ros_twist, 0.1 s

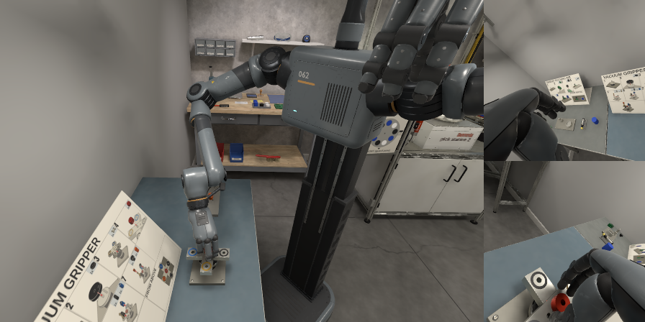R 480 -73 95, 0 -1 -100, 37 93 -1, 32, tips 17 22 124, 26 71 125, 6 71 125, -13 40 66. L 435 256 659, 0 0 -100, -100 0 0, 96, tips 17 13 122, 29 -106 123, 6 -107 125, -18 -107 121. Base. Camera 743 333 700, -59 -62 -51, -74 67 4

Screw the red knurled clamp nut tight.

right_twist: {linear: {x: 0.007, y: -0.005, z: -0.002}, angular: {x: -0.07, y: 0.00, z: 1.18}}
right_gripper: {position: 0.032}
right_thumb: {thumb_x: 0.000, thumb_y: 0.000, thumb_z: 0.000}
right_index: {index_x: 0.000, index_y: 0.000, index_z: 0.000}
right_middle: {middle_x: 0.000, middle_y: 0.000, middle_z: 0.000}
right_ring: {ring_x: 0.000, ring_y: 0.000, ring_z: 0.000}
left_twist: {linear: {x: 0.000, y: 0.000, z: 0.000}, angular: {x: 0.00, y: 0.00, z: 0.00}}
left_gripper: {position: 0.096}
left_thumb: {thumb_x: 0.000, thumb_y: 0.000, thumb_z: 0.000}
left_index: {index_x: 0.000, index_y: 0.000, index_z: 0.000}
left_middle: {middle_x: 0.000, middle_y: 0.000, middle_z: 0.000}
left_ring: {ring_x: 0.000, ring_y: 0.000, ring_z: 0.000}
cmd_vel: {linear: {x: 0.000, y: 0.000}, angular: {z: 0.00}}
